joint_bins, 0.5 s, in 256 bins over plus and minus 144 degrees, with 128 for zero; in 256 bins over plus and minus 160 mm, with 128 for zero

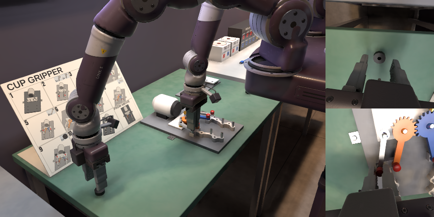R joints -52 53 28 82 0 17 52, 310 135 59, 0 1 -100, 0 -100 -1, 14. L joints 46 59 25 69 0 27 36, 375 514 54, 0 0 -100, 99 -14 0, 44. Torso joints 921. Base. Camera -127 858 571, 54 -69 -47, -79 -61 -2

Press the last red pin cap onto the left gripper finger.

128 129 128 127 128 128 128 0 128 128 128 128 128 128 128 121 128 128 128 128
